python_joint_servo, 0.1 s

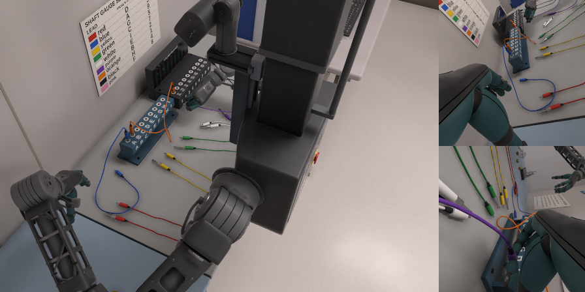R joints -18 39 18 114 95 -68 -115, 446 -320 67, 68 22 -70, -17 98 14, 2, tips 16 34 106, 18 58 108, 7 45 63, -10 43 55. L joints 26 60 -9 117 95 -89 -33, 444 287 226, 0 0 -100, -34 94 0, 96, tips 15 12 123, 21 -106 124, 4 -106 125, -13 -107 122. Torso joints 380. Base. Camera -126 666 1148, 26 -60 -76, -90 -43 3
right.servo_j([-0.309, 0.677, 0.308, 1.994, 1.666, -1.195, -2.011])
right.gripper.move(0.002)
right.move_thumb(0.016, 0.034, 0.106)
right.move_index(0.018, 0.058, 0.108)
right.move_middle(0.007, 0.045, 0.063)
right.move_ring(-0.010, 0.043, 0.055)
left.servo_j([0.461, 1.047, -0.155, 2.033, 1.652, -1.549, -0.574])
left.gripper.move(0.096)
left.move_thumb(0.015, 0.012, 0.123)
left.move_index(0.021, -0.106, 0.124)
left.move_middle(0.004, -0.106, 0.125)
left.move_ring(-0.013, -0.107, 0.122)
torso.move(0.380)
base.move(0.000, 0.000, 0.000)

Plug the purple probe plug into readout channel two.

right.servo_j([-0.315, 0.689, 0.337, 2.026, 1.663, -1.176, -1.811])
right.gripper.move(0.000)
right.move_thumb(0.016, 0.041, 0.103)
right.move_index(0.020, 0.049, 0.103)
right.move_ring(-0.010, 0.043, 0.056)
